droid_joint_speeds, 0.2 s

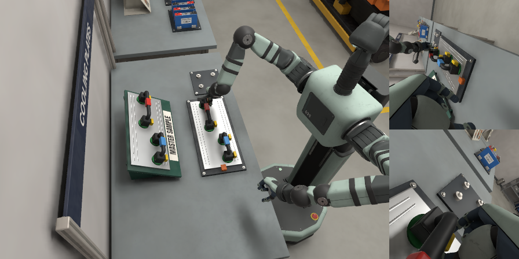R joints 131 27 8 112 61 -8 74, 386 -433 56, 0 1 -100, -27 -96 -1, 23, tips 12 14 105, 12 64 105, 5 37 57, -8 34 51. L joints 145 43 17 119 0 -23 -126, 460 157 153, 44 -12 -89, 25 97 -1, 24, tips 13 -14 104, 13 -64 105, 6 -37 62, -9 -34 55. Torso joints 755. Base. Camera 899 488 1199, -25 -55 -80, -91 42 0

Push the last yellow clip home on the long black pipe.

[0.00, 0.00, 0.00, 0.00, 0.00, 0.00, 0.00, 0.70, 0.000, 0.000, 0.000, 0.000, 0.000, 0.000, 0.000, -0.004, 0.012, 0.000, 0.001, 0.006, 0.00, 0.00, 0.00, 0.00, 0.00, 0.00, 0.00, 0.71, 0.000, 0.000, 0.000, 0.000, 0.000, 0.000, 0.000, 0.000, 0.000, 0.000, 0.000, 0.000, 0.000, 0.000, 0.000, 0.00]
